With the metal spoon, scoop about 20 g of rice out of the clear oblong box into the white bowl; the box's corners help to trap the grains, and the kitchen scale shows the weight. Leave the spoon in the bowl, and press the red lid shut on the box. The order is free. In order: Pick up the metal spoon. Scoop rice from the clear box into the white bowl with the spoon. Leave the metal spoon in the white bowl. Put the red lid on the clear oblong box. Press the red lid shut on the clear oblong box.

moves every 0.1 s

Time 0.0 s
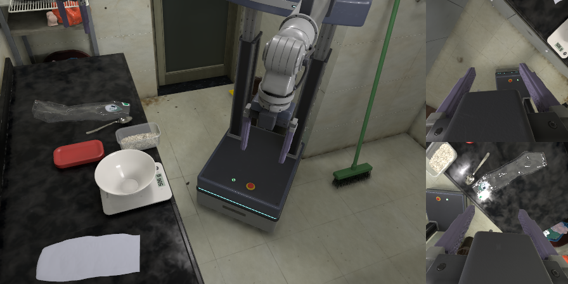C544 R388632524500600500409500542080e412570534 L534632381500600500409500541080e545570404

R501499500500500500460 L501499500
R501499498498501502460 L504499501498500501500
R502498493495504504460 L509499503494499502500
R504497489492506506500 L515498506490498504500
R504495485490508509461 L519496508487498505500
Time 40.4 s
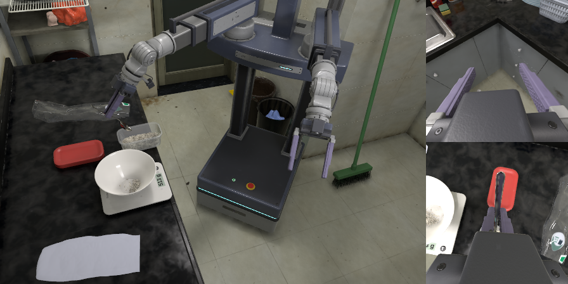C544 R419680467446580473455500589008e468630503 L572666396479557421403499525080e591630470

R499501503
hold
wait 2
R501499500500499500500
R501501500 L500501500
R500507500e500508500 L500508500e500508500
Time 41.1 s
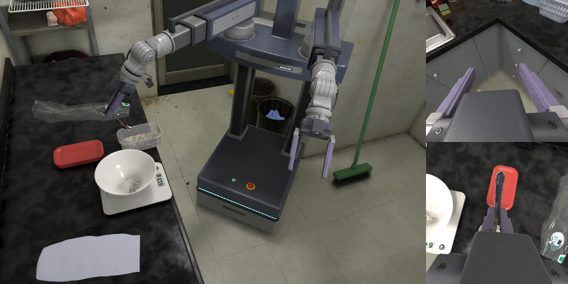C544 R419681467448581473454500589008e467630504 L572666396479557421403499525080e591630470

R500516500e499516500 L500516500e500516500
R500523500e498521499 L500523500e500521499
R500527500e497523498 L501527501e500523498
R500527500e497522498 L501526501e500522498
R500524500e499522500 L500523500e500522500
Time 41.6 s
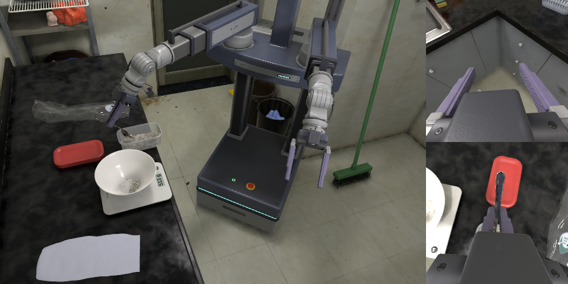C544 R418692467449582473454500589008e466641503 L572678396479559422403499525080e591641469

R500517501e503521502 L500517500e500521501
R500508501e502511502 L500508500e500511501
R501501500
hold
hold
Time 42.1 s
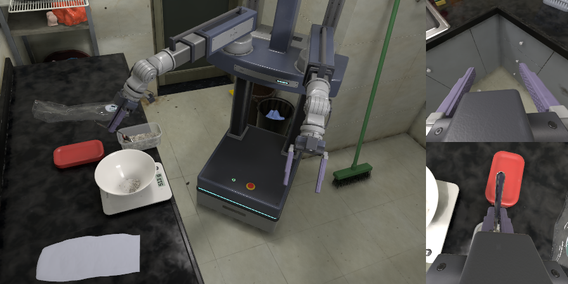C544 R419697467448581473454500589008e467646504 L572682396479557421403499525080e591646470

hold
R501503501501500497500
R502507501503501494500
R503511502504501491500
R505513503505501489500
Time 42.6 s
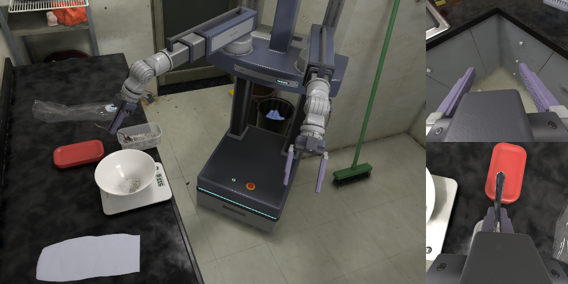C544 R419699467452584476455500589008e464646502 L572682396479557421403499525080e591646470

R510511506505500490500
R516509508505500491500
R520508509504500491500
R520507509504500491500
R519506509504500492500
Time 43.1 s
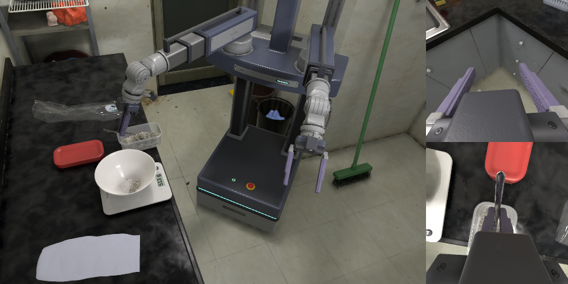C544 R427705472470594484455501589008e463646501 L572682396479557421403499525080e591646470

R516504508503500494500
R511502506502500496500
R506502503502500497500
R502503501503500495500
R500504500504500492500
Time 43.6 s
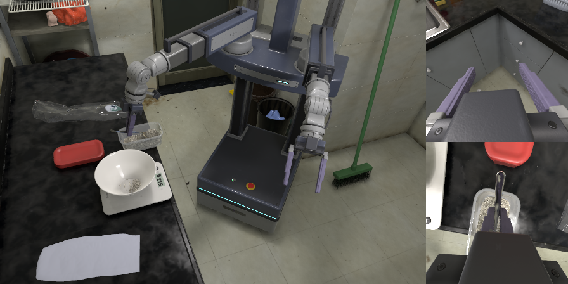C544 R432707474478597489455500589009e462646500 L572682396479557421403499525080e591646470

R498504499504500491500
R498503499504500490500
R498502499505500490500
R497501499505500490500
R497500498505500490500
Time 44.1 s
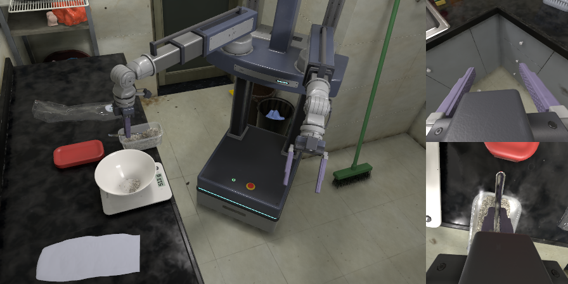C544 R431709474496600498455500589008e451646494 L572682396479557421403499525080e591646470

R497499499505500490500
R497498498505500489500
R496497498505500489500
R494495496506500488500
R493493495507500486500
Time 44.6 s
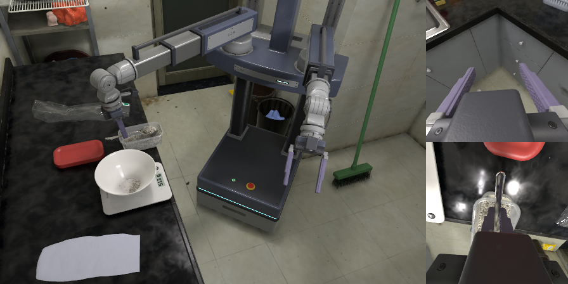C544 R429708472516598508455500589008e437646485 L572682396479557421403499525080e591646470

R494491494507500486500
R496490495506500486500
R498490497505500489500
R498491498504500492500
R500494499503500495500
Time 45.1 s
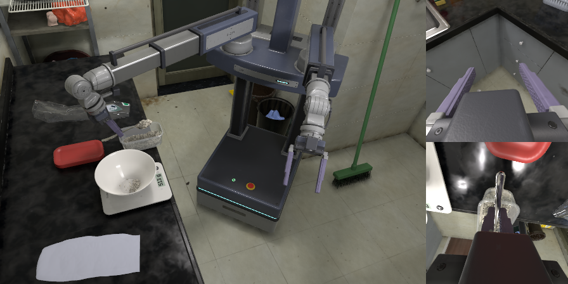C544 R427704470535592517455500589008e422646476 L572682396479557421403499525080e591646470

R500497500501500498500
hold
hold
hold
hold
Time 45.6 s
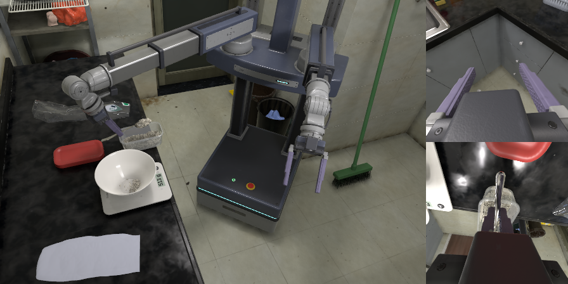C544 R427703470538591519455500589008e421646475 L572682396479557421403499525080e591646470

L501498500
R501493500e500495500 L501494500e500495500
R501485500e500486500 L500485500e500486500
R500477500e499480500 L500477501e500480501
R500472501e497478499 L500472501e501478502
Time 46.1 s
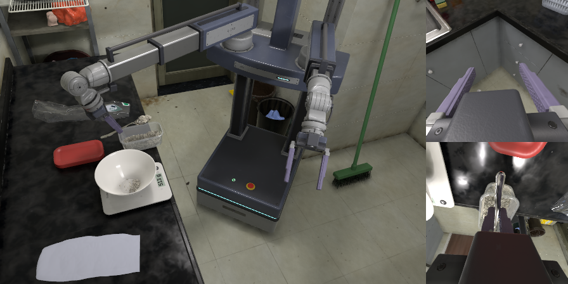C544 R427698470538591519455500589008e421641475 L572677396479557421403499525080e591641470

R500470501e497477499 L501471500e501477502
R500472500e498478499 L501473500e500478501
R501477500e502478501 L500478500e500478499
R501485500e504485502 L500487500e499485498
hold
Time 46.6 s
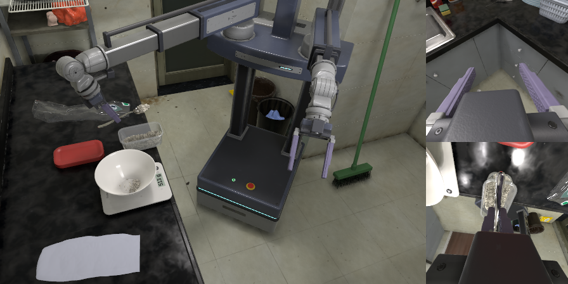C544 R427686470538591519455500589008e421630475 L572666396479557421403499525080e591630470

R500500500
hold
hold
R500499499
R498499489500503500500
R496499476500507500500
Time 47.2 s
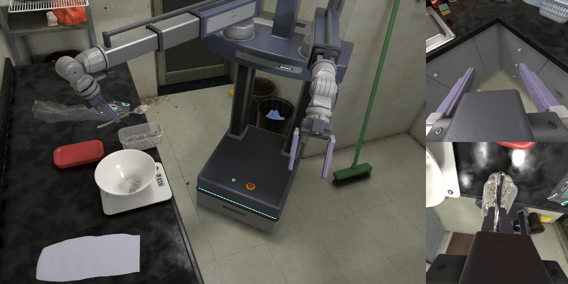C544 R426687468538591518457500590008e421630474 L572666396479557421403499525080e591630470

R493499463500510500500
R492499454500512500500
R492499450500513500500
R492499449499514500500
R493499449499515500500
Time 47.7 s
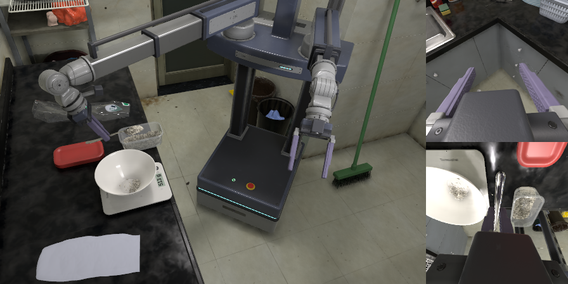C544 R422687444541591509478500597008e414630456 L572666396479557421403499525080e591630470

R494499451500514500500
R495500452500513502500
R495503457499512505500
R497507474499508511500
R498510491500503516500
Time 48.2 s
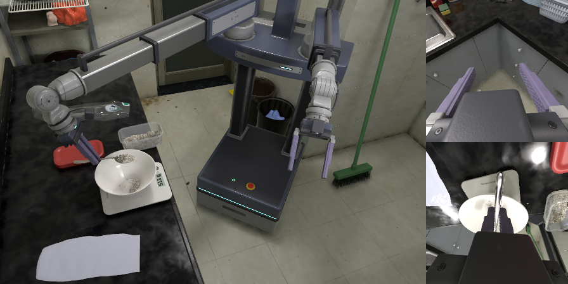C544 R420689421535594500500500600008e414630440 L572666396479558421403499525080e591630470

R500509500500500519500
R502507501500500520500
R503504501500500520500
R504501501500500520500
R505498501500500519500
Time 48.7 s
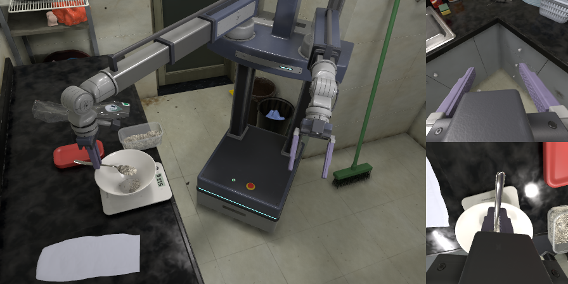C544 R421693421499600500500500600008e436630442 L572666396479558421403499525080e591630470

R506495500500500519500
R506492500501500519500
R506489501501500519500
R507486500500500519500
R509483500500500519500
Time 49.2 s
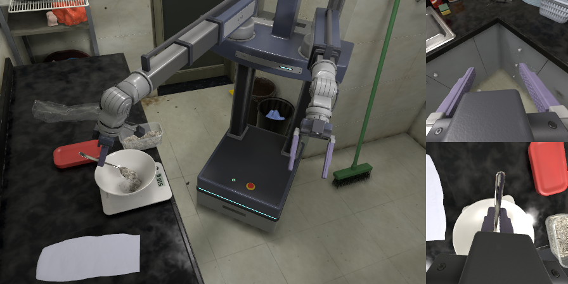C544 R424688421464593500500500600008e458630443 L572666396479558421403499525080e591630470

R510480500500500519500
R510478501501500519500
R511475501501500519500
R513473500500500519500
R514470500500500519500
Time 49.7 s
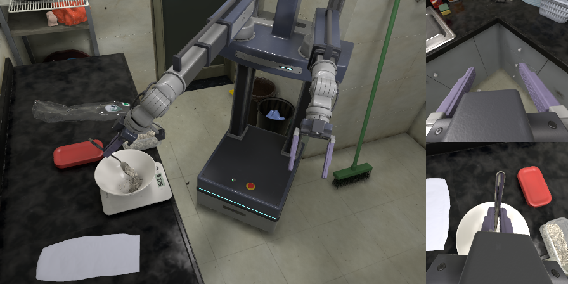C544 R430677421434575500500500600008e480630445 L572666396479557421403499525080e591630470

R513469500500500519500
R511472500500500516500
R509478500500500512500
R505487500500500507500 L500499501
hold
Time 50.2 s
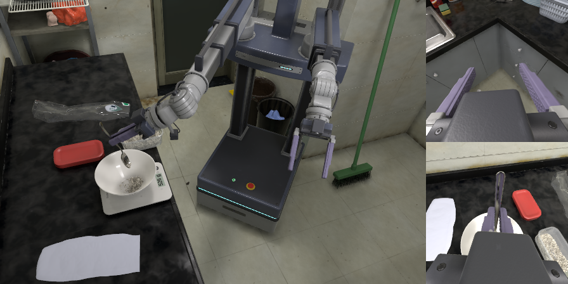C544 R435665421417556499500501600008e494630445 L572666396479557421403499525080e591630470

R500498501
R500499501
hold
hold
hold
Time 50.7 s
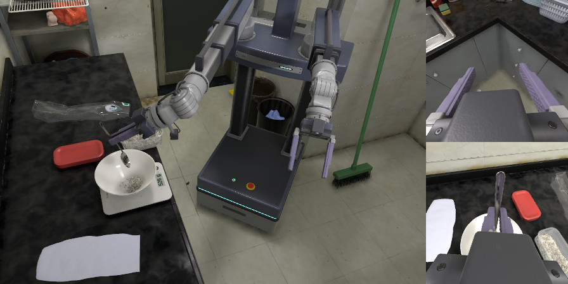C544 R435665421417556500500501600008e494630446 L572666396479557421403499525080e591630470

R499500501
hold
hold
hold
R497506501500500496500
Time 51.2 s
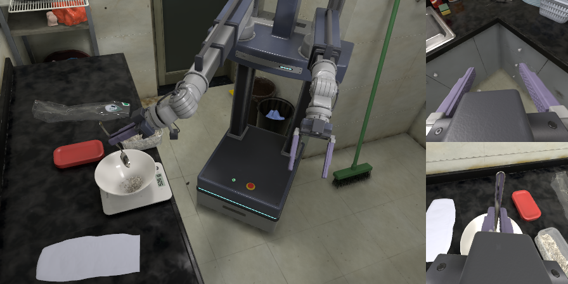C544 R435665421417556500500501600008e494630446 L572666396479557421403499525080e591630470

R494514501500500491500
R491522500500500487500
R489526500500500484500
R488527501500500482500
R490525501500500482500
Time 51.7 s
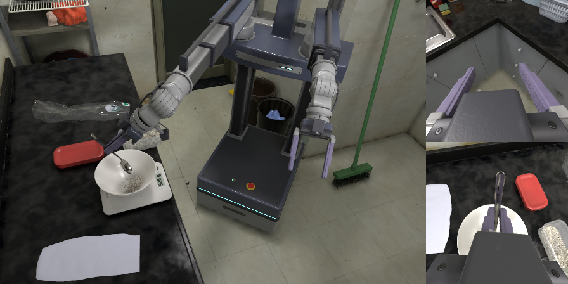C544 R430676421433574500500500600008e481630445 L572666396479557421403499525080e591630470

R490523501500500482500
R491521500500500482500
R492519500500500482500
R493516501499500483500
R495511501499500486500
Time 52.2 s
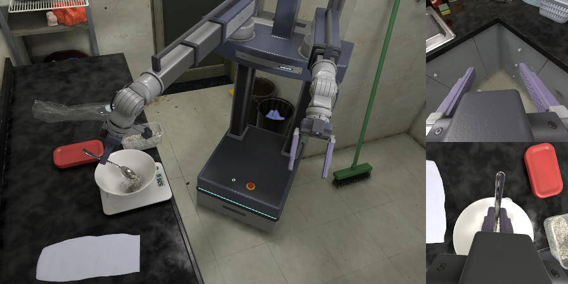C544 R425687421460592500500500600008e461630443 L572666396479557421403499525080e591630470

R497506501500500490500
R499502501500500495500
R500500500
hold
hold
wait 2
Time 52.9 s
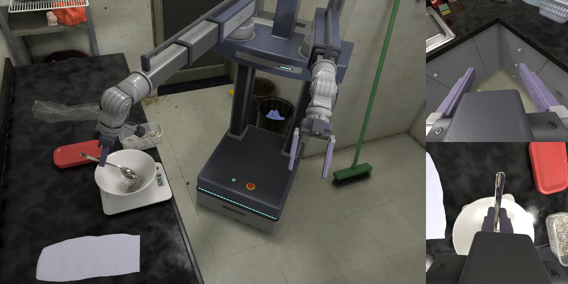C544 R424689421469595500500500600008e456630443 L572666396479557421403499525080e591630470

R500501501 L500501500
R500508501e500509499 L500508500e500509500
R500516500e500517499 L500516501e500517500
R500519500e500520499 L501519501e500520500
R500516500e500517499 L501516500e500517500
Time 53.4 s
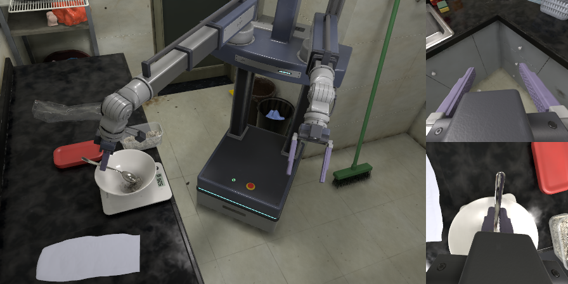C544 R424694421469595500500500600008e456636443 L572671396479557421403499525080e591636470

R500508501e500509499 L500508500e500509500
hold
hold
R501498500
hold
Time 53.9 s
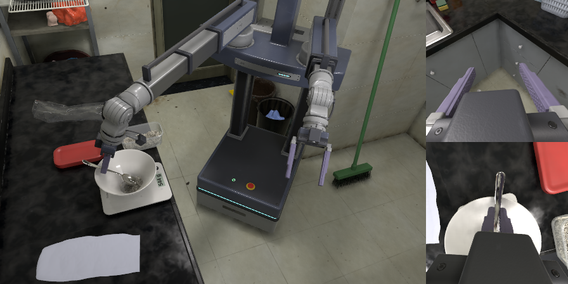C544 R424698421469595500500500600008e456638443 L572674396479557421403499525080e591638470

hold
hold
hold
hold
hold
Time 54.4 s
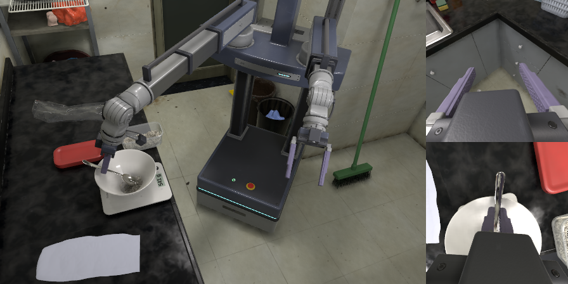C544 R424698421469595500500500600008e456638443 L572674396479557421403499525080e591638470

hold
hold
hold
R500499501500500500515
R500499501500500500511
hold
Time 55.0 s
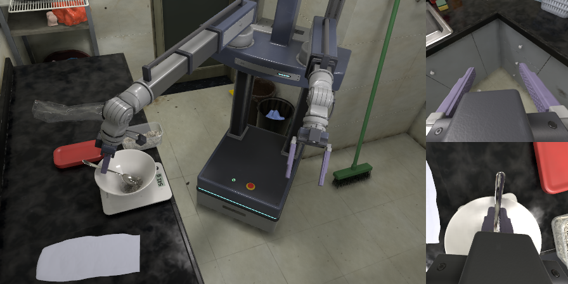C544 R424698421469595500500500600008e456638443 L572674396479557421403499525080e591638470

R500499500
hold
hold
hold
R500497500500500503500
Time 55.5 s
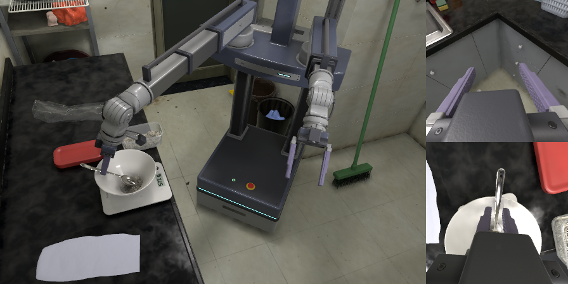C544 R424698421469595500500500600019e456638443 L572674396479557421403499525080e591638470

R500493500500500507500
R501488501500500512500
R501483501500500517500
R500479502500500519500
R499477504500499519500
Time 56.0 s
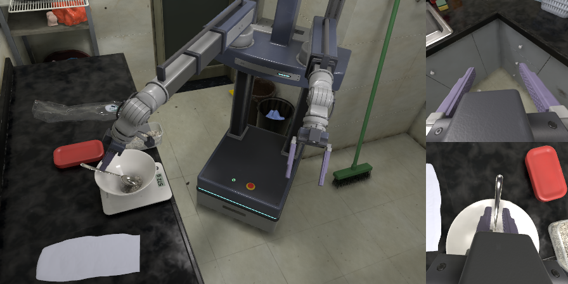C544 R424691421447585500500500600019e468638444 L572674396479557421403499525080e591638470

R496477515497496517500
R494477527494492515500
R492478537492490513500
R492479540491488511540
R491485542491487507540
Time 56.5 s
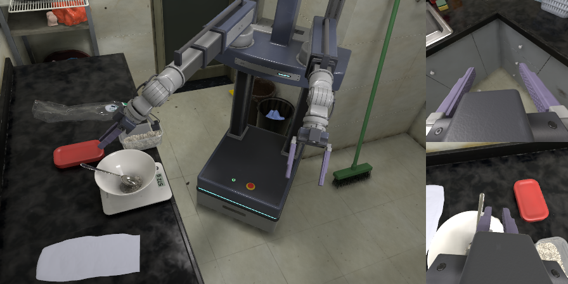C544 R421681433429569485487509599019e477638469 L572674396479557421403499525080e591638470

R489492546491486501540
R489501545493486495540
R490510542496487490540
R491517537500489487540
R493520532503490485540
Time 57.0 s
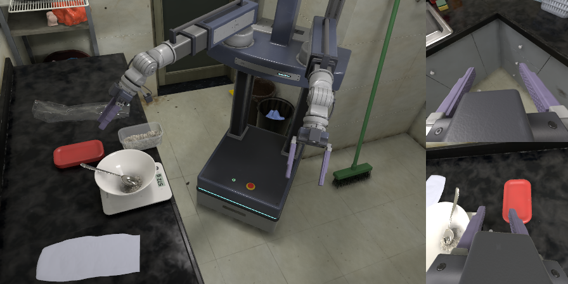C544 R415683458443572460464523591047e466638503 L572674396479557421403499525080e591638470

R495518525504492487533
R496513519504495490500
R498507511503497494500
hold
hold
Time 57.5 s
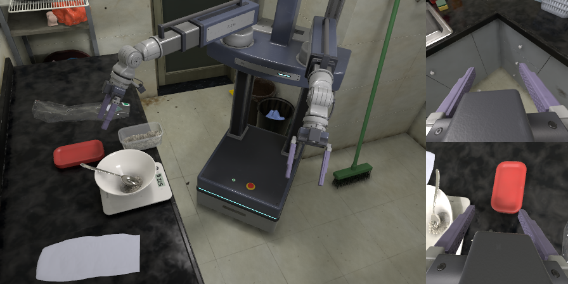C544 R413689467458581459459524588080e457638510 L572674396479557421403499525080e591638470

hold
R500499500
hold
hold
hold
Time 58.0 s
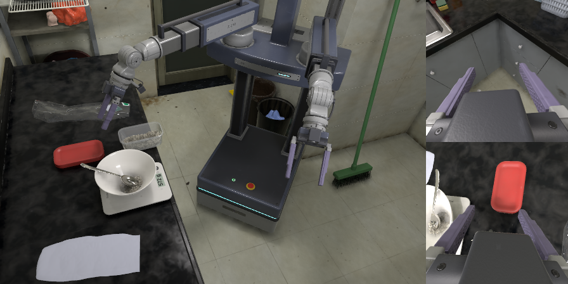C544 R413689466458581459460523588080e457638509 L572674396479557421403499525080e591638470

hold
hold
hold
hold
hold
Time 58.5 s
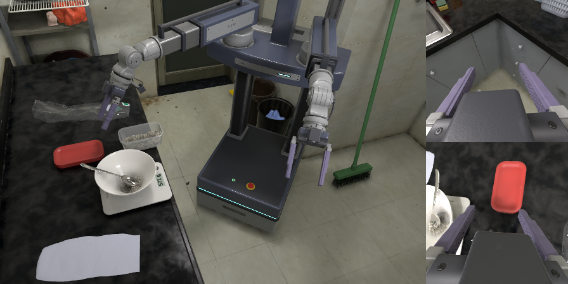C544 R413689466458581459460523588080e457638509 L572674396479557421403499525080e591638470

R501500500 L501500500
R501506500e500506499 L501506500e500506500
R500514500e500515500 L500514500e500515500
R500522500e499521499 L500522500e500521499
R500527500e497523497 L500527500e499523498
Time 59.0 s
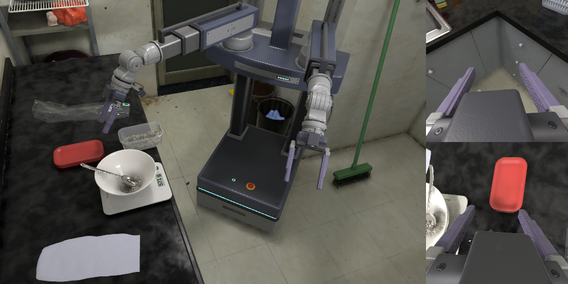C544 R413694466459581460460523588080e457643509 L572680396479558421403499525080e591643470

R500529500e497523497 L500529500e499523497
R500526500e498522498 L500525500e500522499
R500525500e500522500 L500524500e500522500
R501524500e501522500 L501523501e500522501
R500520500e502522502 L500519500e501522502
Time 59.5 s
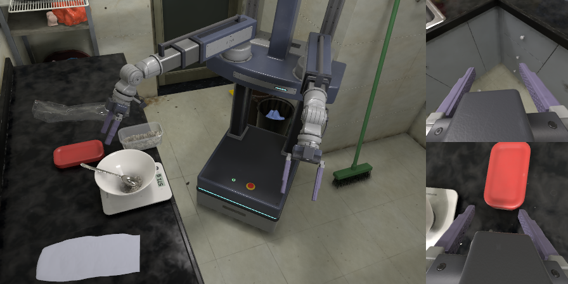C544 R413708466459582460460523589080e456656509 L572693396479559422403499525080e591656469

R500512500e503515502 L500511500e501515502
hold
hold
hold
hold
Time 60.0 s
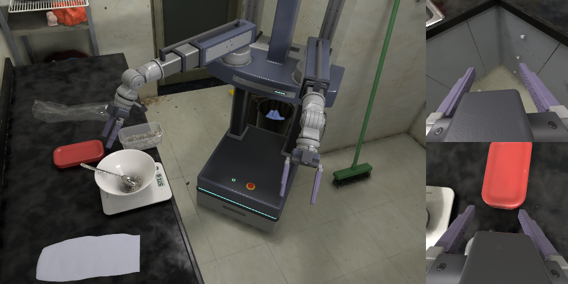C544 R413711466458581459460523588080e457660509 L572696396479557421403499525080e591660470

hold
hold
hold
hold
hold
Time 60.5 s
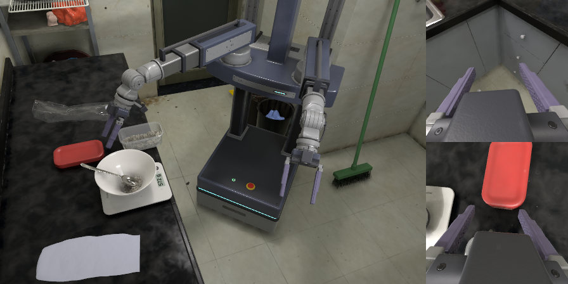C544 R413711466458581459460523588080e457660509 L572696396479557421403499525080e591660470

hold
hold
hold
R500502501502500498500
R500505501503500497500
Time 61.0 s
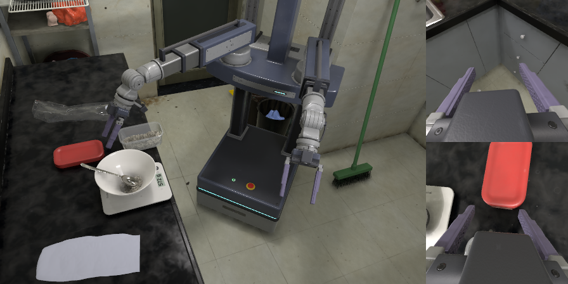C544 R413711466459582460460523589080e456660509 L572696396479557421403499525080e591660470

R500506500504500496500
R501505500504500496500
R501506500504500496500
R500506500504500495500
R499506500504500495500
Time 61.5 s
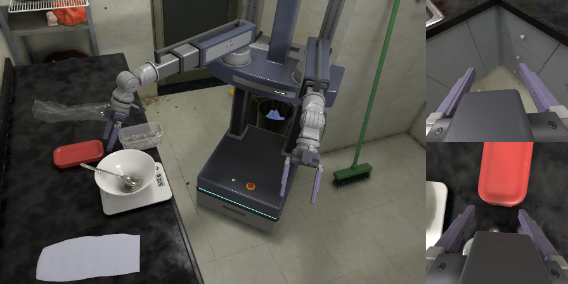C544 R413715466466588467461519590080e452660505 L572696396479557421403499525080e591660470

R500506500504500495500
R501505500505500495500
R500505500505500495500
R500505500505500495500
R500506501506500494500
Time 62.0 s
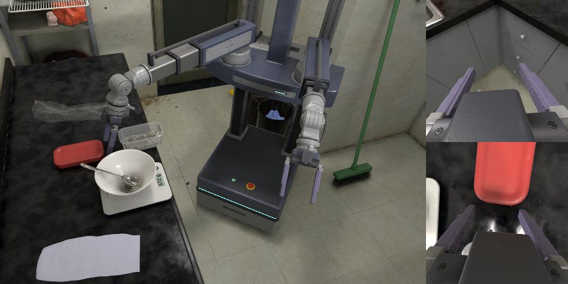C544 R413718466473593473463515592080e447660500 L572696396479557421403499525080e591660470

R500506500506500493500
R500505500506500493500
R500505500507501492500
R500505501509501491500
R500504500509500490500
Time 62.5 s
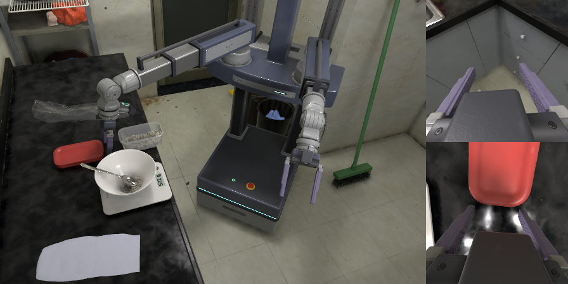C544 R413721467487598487465507593080e439660492 L572696396479557421403499525080e591660470

R500503500509500490500
R500501500509500491500
R500500500506500494500
hold
hold
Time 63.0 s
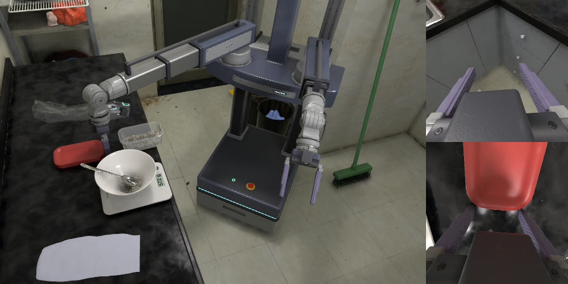C544 R413723466500600500466500594080e431660484 L572696396479557421403499525080e591660470

hold
hold
R497499500
R495499500501500499500
R494499500
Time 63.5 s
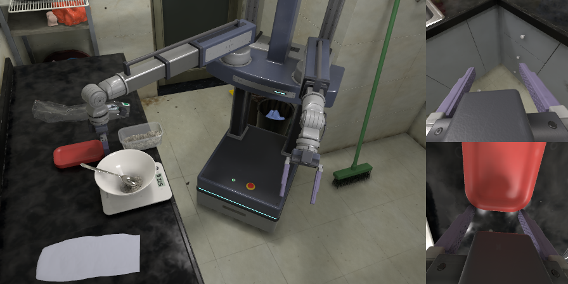C544 R412722466500600500466500594080e430660484 L572696396479557421403499525080e591660470

R494499500
hold
hold
R500499500500499500460
R500499500500499500460
